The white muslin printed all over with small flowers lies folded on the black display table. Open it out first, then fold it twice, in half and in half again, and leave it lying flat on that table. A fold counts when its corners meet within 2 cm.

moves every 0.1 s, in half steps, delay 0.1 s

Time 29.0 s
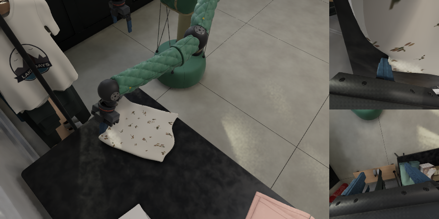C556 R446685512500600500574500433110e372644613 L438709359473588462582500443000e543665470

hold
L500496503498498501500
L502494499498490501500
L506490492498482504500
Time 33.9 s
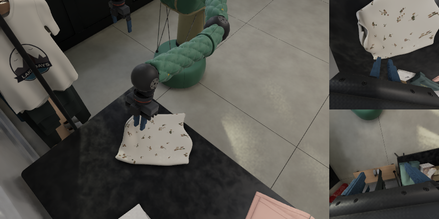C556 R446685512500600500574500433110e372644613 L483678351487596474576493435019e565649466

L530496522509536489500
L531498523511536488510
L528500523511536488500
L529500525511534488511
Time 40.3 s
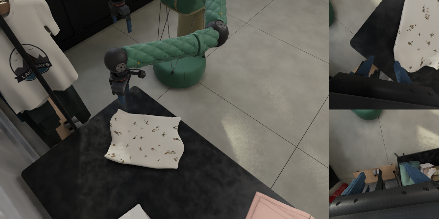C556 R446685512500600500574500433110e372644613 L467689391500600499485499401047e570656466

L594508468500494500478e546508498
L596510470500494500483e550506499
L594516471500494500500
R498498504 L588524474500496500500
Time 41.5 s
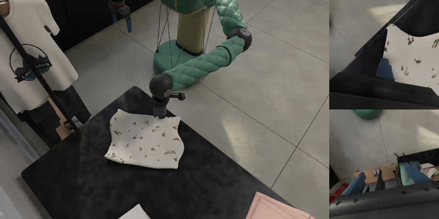C556 R446685512500600500574500433110e372644613 L501708380500600500490500401000e594665467

hold
L500502503
L500500506500498500500
L492500518500494500500e482504497
L483500533500488500500e489504499
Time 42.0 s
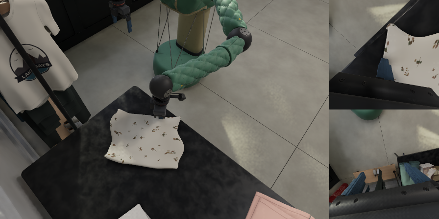C556 R446685512500600500574500433110e372644613 L501708380500600499491499400000e595665467

L472500550500480500500e487508498
L467500563500474500500e492514499
L459500572500470500500e489516499
L459500575502468499500e486512499
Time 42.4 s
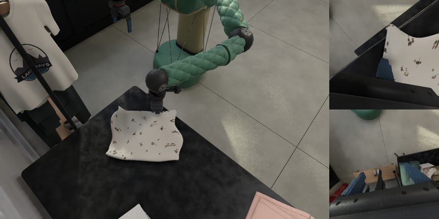C556 R446685512500600500574500433110e372644613 L496708390500600499505499400000e597665467

L459500572503470500500
L461500568501472502500
L469500556501478502500
L476500542500482500500
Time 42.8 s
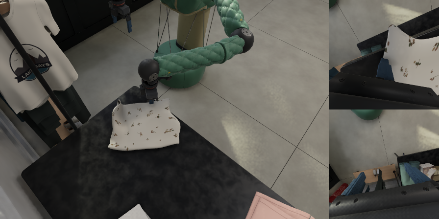C556 R446685512500600500574500433110e372644613 L488708403500600499525499403000e597667467

L485500526
hold
L498500507
L500500506503500500500
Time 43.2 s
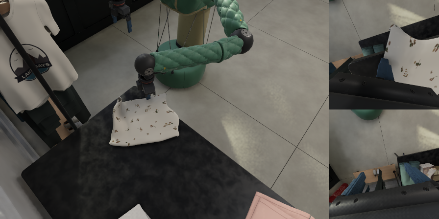C556 R446685512500600500574500433110e372644613 L486708407500600499531499405000e597667467

hold
hold
L500484503
L500468503500498500510
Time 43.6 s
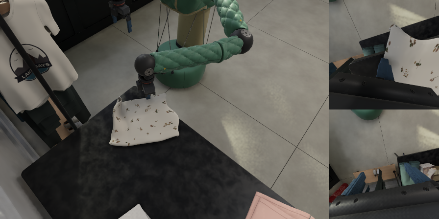C556 R446685512500600500574500433110e372644613 L486708407500600500531500405000e597667467

L498460504500490500508
L497464505500482500512
L495474504500472500500
L495486504500466500517e479496497
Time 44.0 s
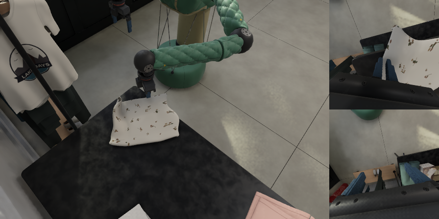C556 R446685512500600500574500433110e372644613 L485702407500600500539500408010e596665467

R500498503 L492492507500462500500
L491492508500462500511
L488492508500462500500
L487492506500462500510
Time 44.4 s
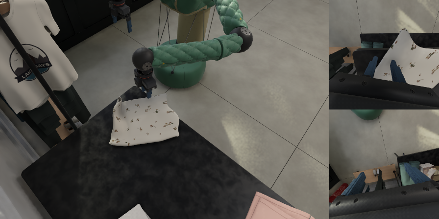C556 R446685512500600500574500433110e372644613 L484700408500600500562500421038e594664467

L484492509498462501500
L484494509498462501510
L482494510500462500500
L484494509500462500511
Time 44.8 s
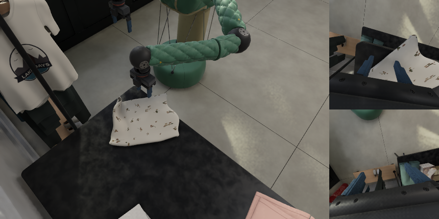C556 R446685512500600500574500433110e372644613 L480700409500600500581500441058e592665466

L484494509500462500500e472504498
L484494509500462500510e472502498
L484492509500462500500e469504498
L484494509500462500511e473506499
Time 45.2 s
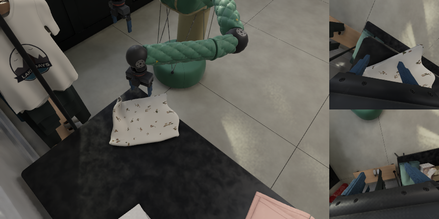C556 R446685512500600500574500433110e372644613 L477699410500600500594500465079e589665466

L485496507500464500500
L488496508500464500510
L490494506500462500500
L492494507498462501510
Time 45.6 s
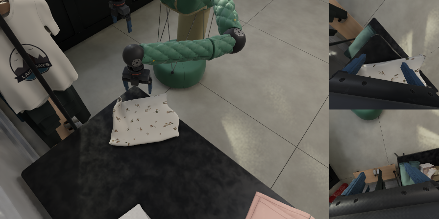C556 R446685512500600500574500433110e372644613 L474699411500600500600500491100e587665466

L494496505498462501500
L498502504500466500500
L500524503500478500500
L500544503
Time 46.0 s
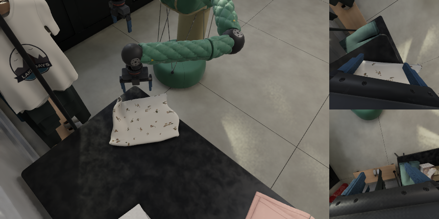C556 R446685512500600500574500433110e372644613 L473700412500600500599500516110e586667466

L500550503e487522501
L500536503e487516501
L500514503e483508499
hold
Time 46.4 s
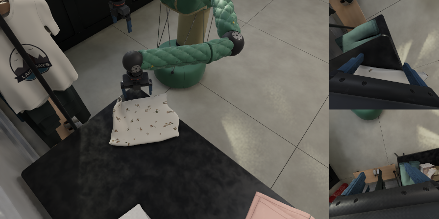C556 R446685512500600500574500433110e372644613 L473709412500600500598500518110e587670466

hold
hold
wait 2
L500498503
L498498501
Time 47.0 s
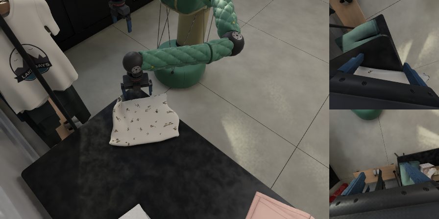C556 R446685512500600500574500433110e372644613 L473709412500600500598500518110e587670466

hold
hold
hold
L503496492
L506496479500498500500
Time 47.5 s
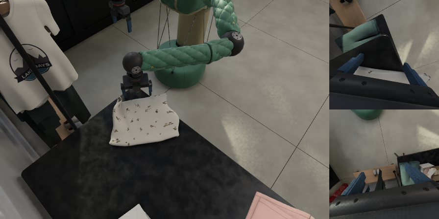C556 R446685512500600500574500433110e372644613 L473710412500600500598500518110e587670466

L501496465500490500500
L493496456499482498500
L490496448499476498500
L491496444500472500500
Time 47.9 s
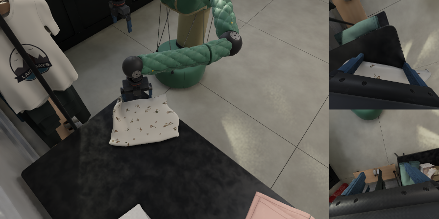C556 R446685512500600500574500433110e372644613 L472709404500600500597500526110e581669466

L494498441498468501500
L497496442497468500500
L501494443497468500500
L503496445497470500500
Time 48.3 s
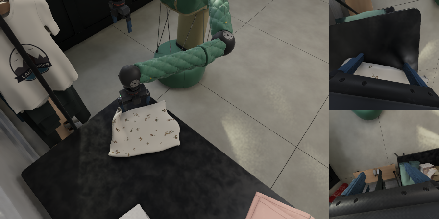C556 R446685512500600500574500433110e372644613 L472710391500600500589500546110e572668466

L505496451498474501500
L504496462498480501500
L506494479497488500500e462490502
Le469496501
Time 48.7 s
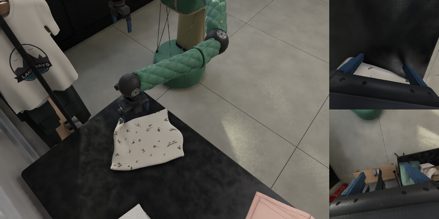C556 R446685512500600500574500433110e372644613 L473709381500600500579500561110e567666466

hold
L500498503500500500500
L500496503
hold
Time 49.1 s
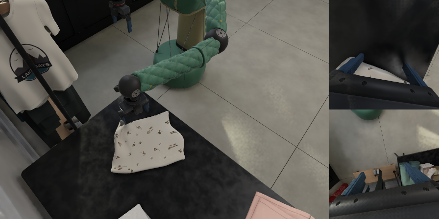C556 R446685512500600500574500433110e372644613 L473710381500600500579500562110e567666466

hold
hold
L494484511
L489468520500500500478
L491446523
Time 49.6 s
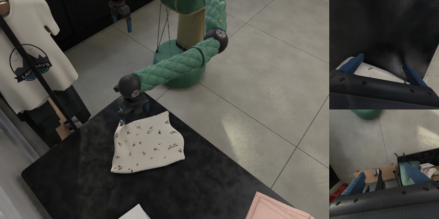C556 R446685512500600500574500433110e372644613 L472708382500600500579500562110e567665466

L501432520500500500460
L512424514497504500460
L518428508497510500460e494472500
L519450494493522498460e493476501
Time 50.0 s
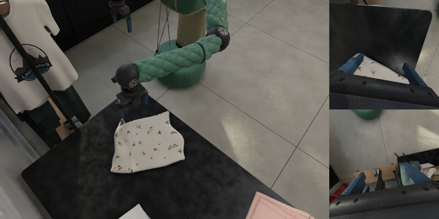C556 R446685512500600500574500433110e372644613 L473695385500600498580501560091e570660466

L520472480489530496460
L522488470486536496469
L527490464485536497469
L532488454485536497500
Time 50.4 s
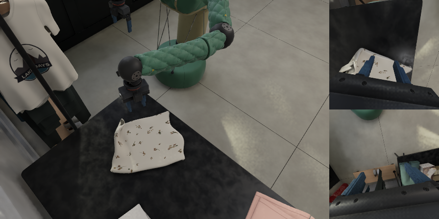C556 R446685512500600500574500433110e372644613 L477691380501600491591503542033e573658465

L535486449486536496493
L537488444486536496500
L537490442487536498493
Re505508490 L535492440486536499500e484494500
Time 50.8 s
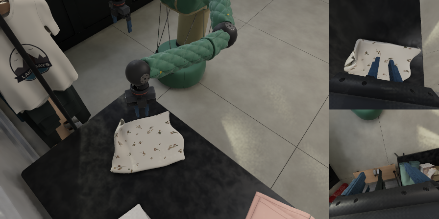C556 R446685512500600500574500433110e372644613 L484689369500598481599504517019e576656465

L537492439485536497493e483492499
L535490440483536496500
L533490440485536497496
L528492441485536497500
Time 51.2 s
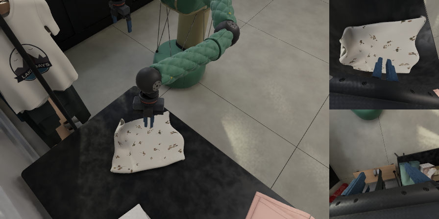C556 R446685512500600500574500433110e372644613 L491688355496596472600502491006e577654465

L522494446486534496495
L515494450483534496500
L509494452482532497500
L502506448478530496500
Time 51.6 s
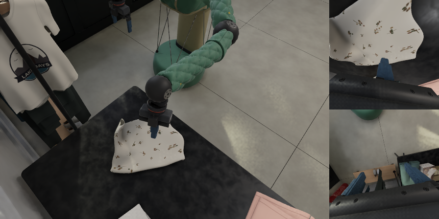C556 R446685512500600500574500433110e372644613 L495688343490593464594497466000e575655465

L494520441472526495500
L487536442469524495500
L490546448471522494500
L491552468478518496500
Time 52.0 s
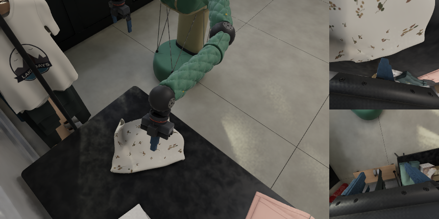C556 R446685512500600500574500433110e372644613 L494694331485586450586486451000e571659466

L495550488485512497500e477532504
L501542502492506499500
L501526504
L500514506
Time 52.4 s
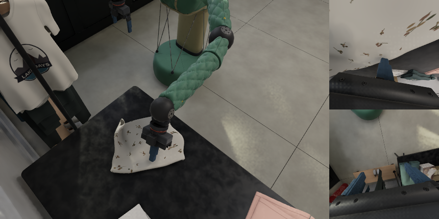C556 R447685512500600500574500433110e372644613 L494704327483581444582480446000e573663466

hold
L498498504
hold
L503496503
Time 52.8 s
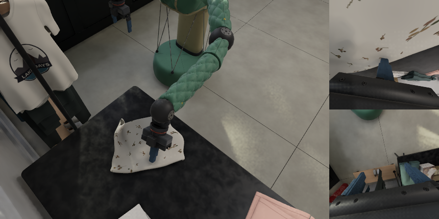C556 R446685512500600500574500433110e372644613 L493705328483581444582480446000e573664466

L516496500500496503500
L531496497501490504500
L552498492505484506500
L565498489507482508500
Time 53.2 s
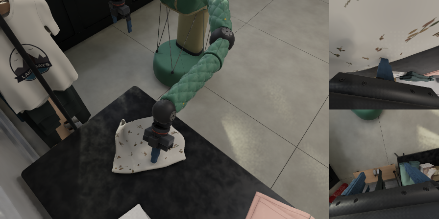C556 R446685512500600500574500433110e372644613 L497705327483581444584482449000e575664466

L576498487505478509500
L582498487504476510500
L583498489505476509500
L578498493507478508500
